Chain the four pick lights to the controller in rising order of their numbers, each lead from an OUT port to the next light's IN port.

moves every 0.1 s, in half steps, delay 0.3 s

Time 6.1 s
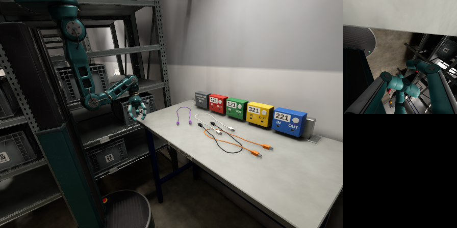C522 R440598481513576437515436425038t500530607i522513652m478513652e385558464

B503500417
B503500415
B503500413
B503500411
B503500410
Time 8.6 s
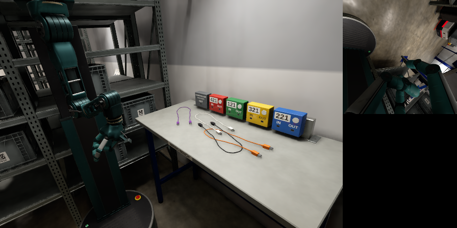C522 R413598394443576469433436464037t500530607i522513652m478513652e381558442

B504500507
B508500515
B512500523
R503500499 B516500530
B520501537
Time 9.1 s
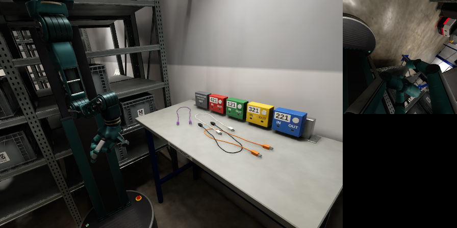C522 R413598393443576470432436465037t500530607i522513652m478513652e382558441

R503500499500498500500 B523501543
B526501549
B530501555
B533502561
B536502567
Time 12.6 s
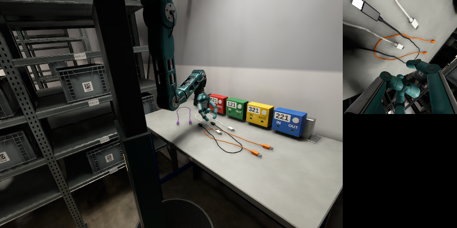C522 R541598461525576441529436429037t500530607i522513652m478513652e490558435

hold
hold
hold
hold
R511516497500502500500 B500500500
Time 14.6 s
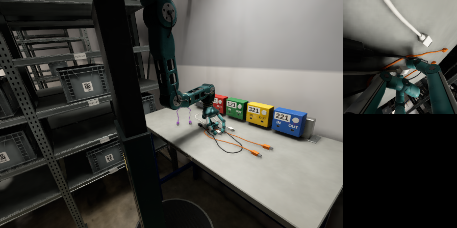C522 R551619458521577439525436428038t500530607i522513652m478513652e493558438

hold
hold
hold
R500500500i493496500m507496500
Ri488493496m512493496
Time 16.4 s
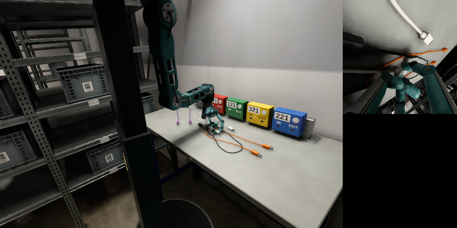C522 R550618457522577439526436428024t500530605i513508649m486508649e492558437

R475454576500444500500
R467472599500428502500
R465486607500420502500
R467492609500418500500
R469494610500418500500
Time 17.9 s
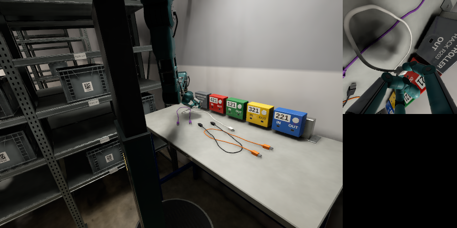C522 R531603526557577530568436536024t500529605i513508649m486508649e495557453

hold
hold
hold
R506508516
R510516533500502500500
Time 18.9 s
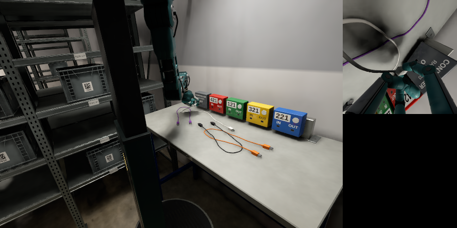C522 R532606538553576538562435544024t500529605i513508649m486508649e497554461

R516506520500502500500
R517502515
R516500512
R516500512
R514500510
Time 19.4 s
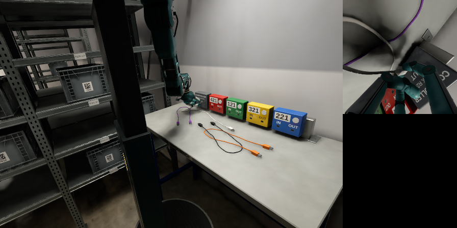C522 R536608546554575537562434542024t500530605i513508649m486508649e499551468

R509500506
hold
R505500503
hold
R507500504
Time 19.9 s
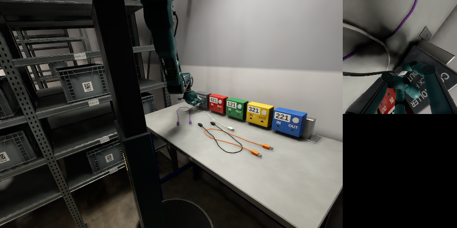C522 R539609548554575537562434543024t500529605i513507649m486508649e501550471

R514500510
R523498516
R527500517
R528498519t500500502i489494494m512493494
R526500519
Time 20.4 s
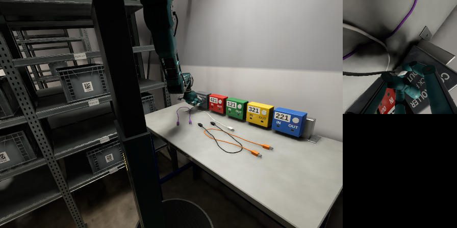C522 R540609548554575537562434543024t500530605i513507648m486508649e502550472

hold
R514498512t500499498
R507498506t500499497
R500498500m510494495
R493498496
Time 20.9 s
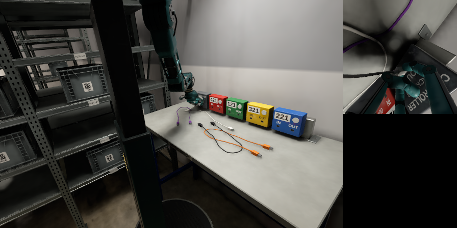C522 R541609549554576537562435543023t500530606i513507648m487508649e502549474

hold
R495500497
Rt500501502
hold
Rt500501502i505503499m494503499
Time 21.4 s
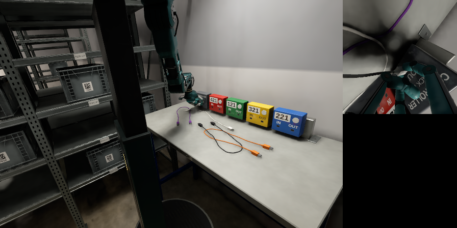C522 R541608549554575537562434542024t500529604i513508649m486508649e502550472

Ri507504498m493504498
R497498497t500500501m493504499
Rt500499498i509505500m491505500
Ri505503504m496502503
Ri501501503m499500503
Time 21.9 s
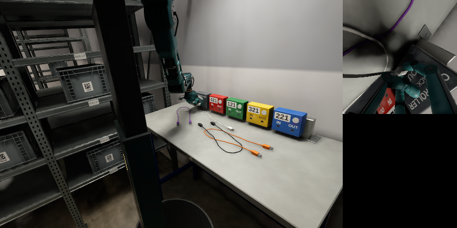C522 R540609549554575537562434542031t500530606i518510647m481511648e501550472

Ri498499503m502499503
Rt500500501i498499502
Rm502499502
Rt500501502i500500501m502499502
Rm501500501
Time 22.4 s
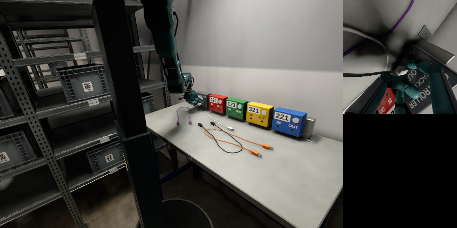C522 R540608549554575537562434543037t500529604i522513651m477513651e501550472

hold
Rm499501498
R499498498m498501498
R486484488
R474470473500504500500m499500500
R478472464500512500500m500500501
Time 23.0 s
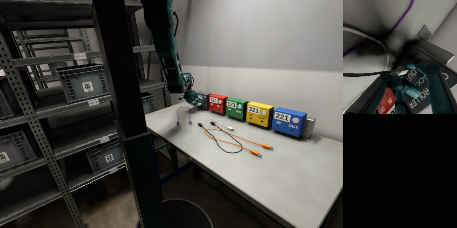C522 R540608549554575537562434542037t500530606i522513652m478513652e501550471

R492486473500512500500
hold
R502502500
hold
hold
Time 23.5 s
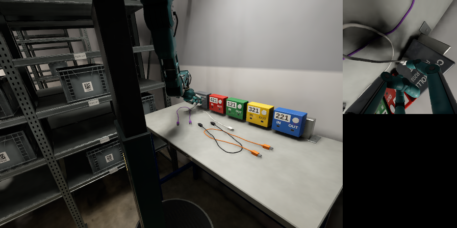C522 R536603543556575534565434538038t500530606i522513652m477513652e499552466

hold
R484484488
R474470473500504500500
R480468448500520500500
R500478426500542500500
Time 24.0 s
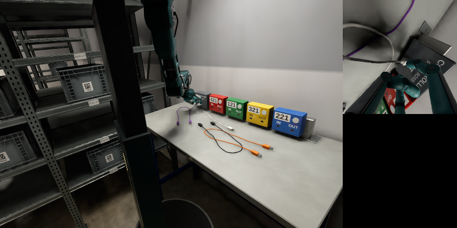C522 R535603542556575534565434539038t500530606i522513652m477513652e498553466

R527496410500562500500
R549510401500574500500
R562518398500578502500
R564520399500580502500
R564520400498580500500
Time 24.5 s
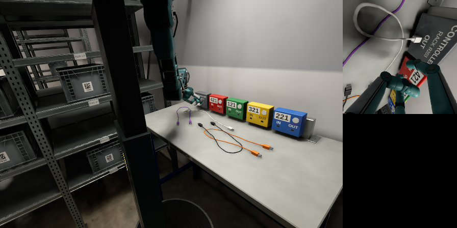C522 R538599522565575509575434510038t500530606i522513652m478513652e497556456

R562520398498580500500
R562518398500578500500
R562518398500578500500
R564518400500578500500
R560518406500572500500
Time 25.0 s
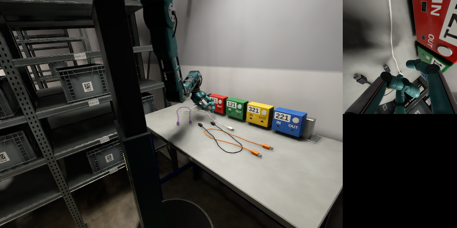C522 R555604494554576464564435458038t500530606i522513652m478513652e501556452

R547514425500556500500
R533508449500538500500
R516504475500520498500
R506502491
hold
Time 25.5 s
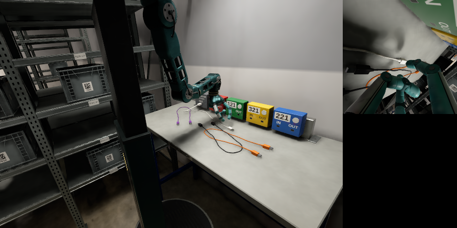C522 R567608472527577442532436430038t500530606i522513652m478513652e508555450

hold
R510514486
R513528474499504504500
R514536470
R513536481
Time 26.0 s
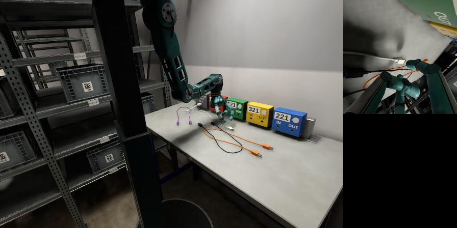C522 R568609471527577442530436429038t500530606i522513652m478513652e507556450

R507532489500502502500
R503526497
R500516498
R500506500
hold
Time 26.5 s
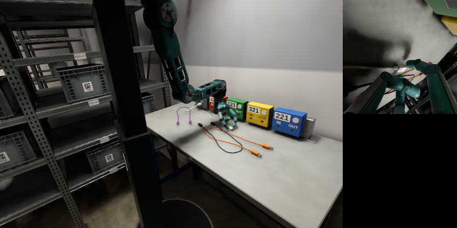C522 R570617465524577441529436429038t500530606i522513652m478513652e508556449

hold
Ri492496501m508495500
Ri485492493m513492495
Ri485491492m515491492
Ri485491491m515491491
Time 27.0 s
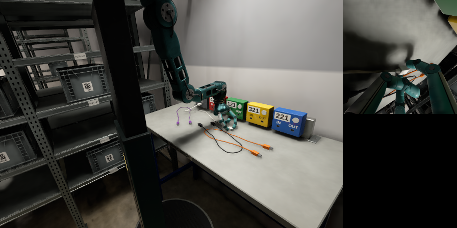C522 R570618465524577440529436429036t500530606i521512653m479512652e509555449

Ri485492491m515492491
Rm515492491
hold
hold
hold
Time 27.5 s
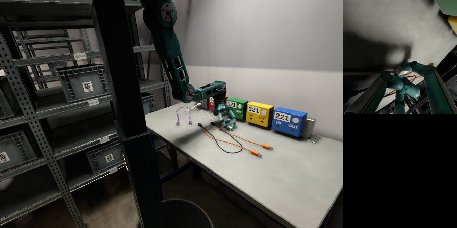C522 R570618465524577440529436429024t500530606i513508649m486508649e509555449

Rt500499498
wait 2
R500472502500496500500
R499446504500490500500
R498442510500468500500
R496452517498444500500
R495470521498428500500
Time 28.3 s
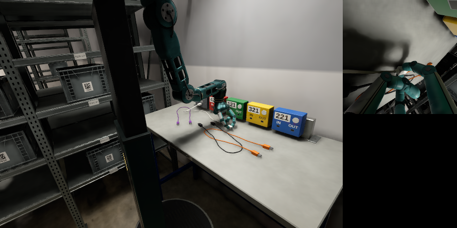C522 R570613466526577442531436430023t500529604i513508649m486508649e508556448

R497484522500424502500
R497494522500424502500
R499494522500422500500
R499494522500422500500
R499494522498422500500
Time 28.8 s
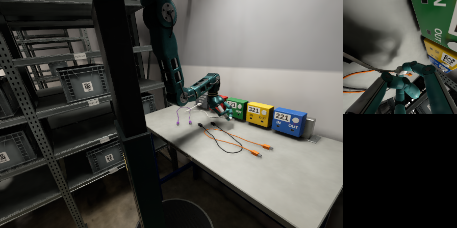C522 R570605472554577466566436460023t500529604i513508649m486508649e500558443

R499494522498422500500
R501494523500424500500
R503494521500426500500
R501496521500430500500
R500496516500442500500
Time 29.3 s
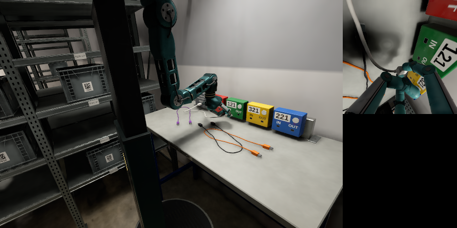C522 R570604479564577509576436512023t500529604i513508649m486508649e494558438

R501496513500460500500
R500498506500480500500
hold
hold
hold
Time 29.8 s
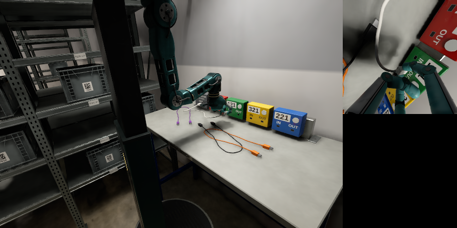C522 R570603483554577535563436543023t500529604i513508649m486508649e494558438

hold
R502510515
R505520530
R509522537502498499500
R510520535
R512514528
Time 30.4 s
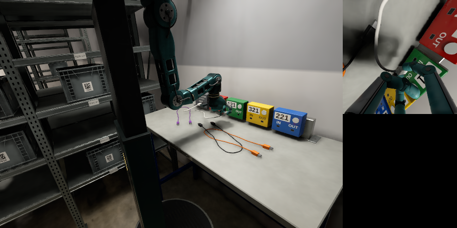C522 R570605486554577535563436543023t500529604i513508649m486508649e495558439

R513508522
R515504516
R516502512
R518498511
R514500510
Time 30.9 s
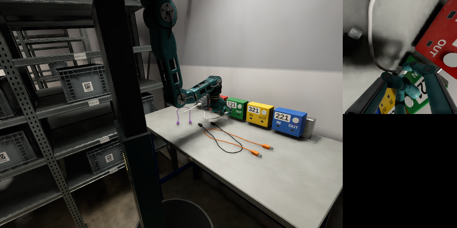C522 R573608493554576536563435543023t500529604i513508649m486508649e500558442

R511500507
hold
hold
hold
R516500510
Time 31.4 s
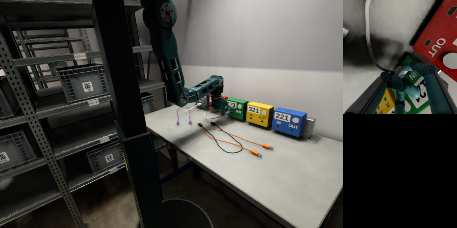C522 R575608495554576536563435543023t500529604i513508649m486508649e502557444

R525498516
R528498519
R532498520t500500499i489494494m511494494
R527500517
hold
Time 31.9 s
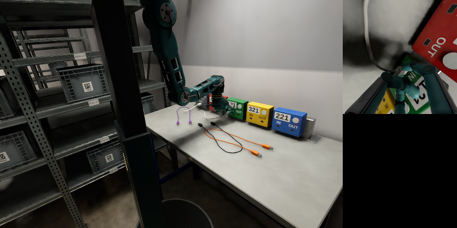C522 R577608496553576536563436543023t500529604i513508649m487508649e505557445

R517498513t500500501
R511498507t500500502
R502498500i491495496m509495496
R497498497
R497498497
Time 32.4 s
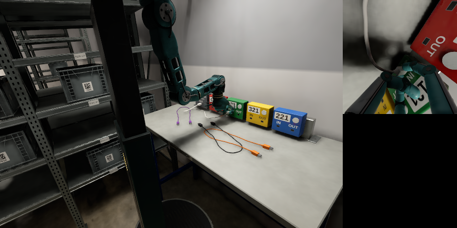C522 R578608496553577536563436543023t500529604i513508648m487508648e505557446

Rt500500498
hold
hold
R499500498i507504499m493504499
Rt500500501
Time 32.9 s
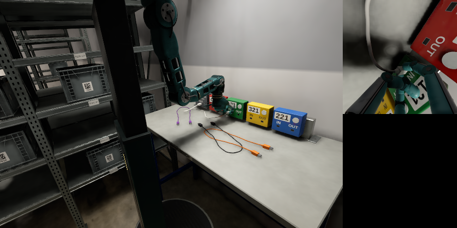C522 R577608496554576536563435543024t500529604i514508649m486508649e504557445

Ri507504498m493504498
Rt500500502i509505501m491505501
Ri504502503m496502503
Rt500501502i500500503m500500503
Ri498499503m502499503
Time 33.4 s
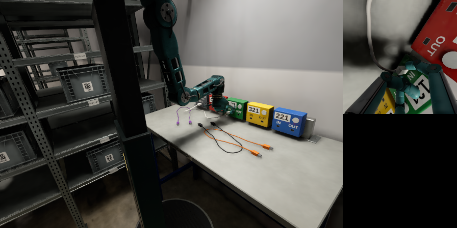C522 R577608496554576536563435543036t500529605i522513648m478513648e503557445

Ri496498503
Ri496498502
Ri497498502
Ri499500500
Ri502501499
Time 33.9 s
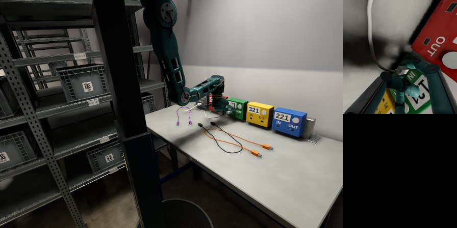C522 R577608496554576537563435543037t500530607i521512653m478513652e503557445

R498496500i505503498
R486484490500502500500i503502499
R473472477500504500500i501501500
R471470452500516500500m500500501
R483474428500530500500
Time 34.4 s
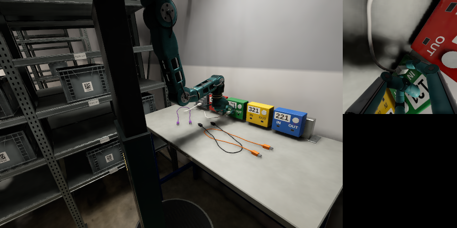C522 R576607495554576536563435543038t500530607i523513652m478513652e502557444

R503488406500550500500
R522502394500564500500
R531512390500570500500
R536514389500572502500
R536514389498572501500
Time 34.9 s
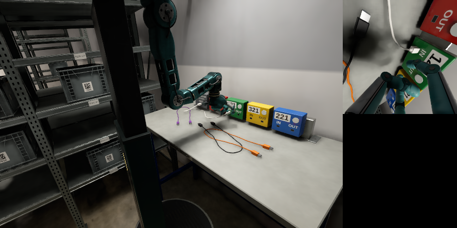C522 R574602475563576517573435520038t500530607i522513652m478513653e494558438

R536512389498572500500
R534512387498572500500
R534512387500572500500
R535510391500570500500
R533510399500566502500
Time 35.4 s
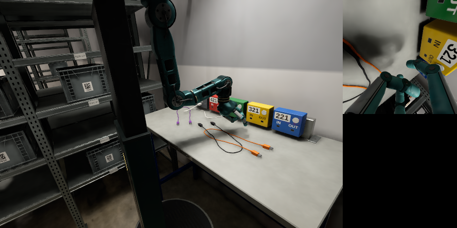C522 R584606444560577476571436471038t500530607i522513652m478513653e498558438

R528508420500552500500
R518506445498534500500
R507502473498518500500
hold
R500498500500500500500
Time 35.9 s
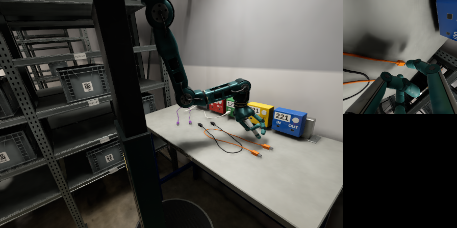C522 R591608421540577450548436440038t500530607i522513652m478513653e510556437

hold
hold
R507514489500498500500
R511528480500496500500
R512534478
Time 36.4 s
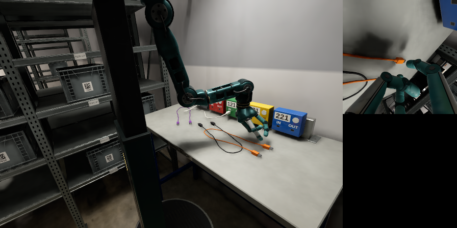C522 R591608419538577449547436439038t500530607i522513652m478513653e511556437

R510532484
R506528491500498500500
R503524497
R500514498
hold
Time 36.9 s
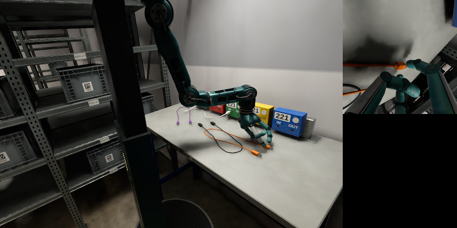C522 R594616415539577449548436440038t500530607i522513652m478513653e514555435

hold
hold
Ri493496501m508495501
Ri485491493m516491493
Ri485491493m516491493
Ri485491491m515491491
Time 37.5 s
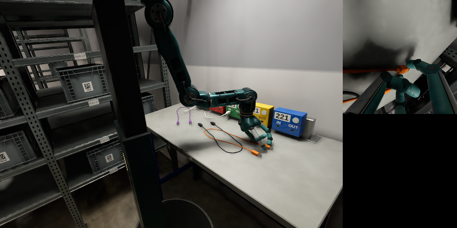C522 R594618415540577450548436440036t500530607i521512653m479512653e514555435

Ri485492491m515491491
hold
hold
hold
Rt500499499
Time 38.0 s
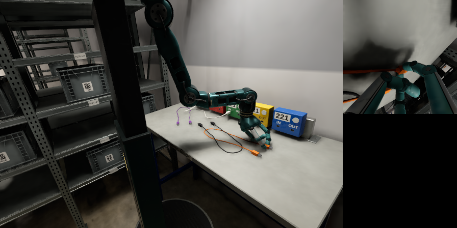C522 R594618415540577450548436440024t500530607i514508650m487508651e514555435

hold
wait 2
R499474504500498500500
R497448514500490500500
R488440540500468500500
R477452566500446500500
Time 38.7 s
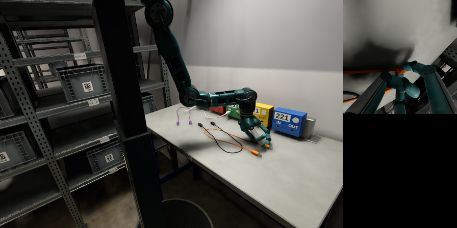C522 R594617415540577450548436440024t500529606i514508650m487508651e513555435

R471468585500432500500
R471484594500424500500
R472492596500420500500
R474494595500420500500
R474494595500422500500
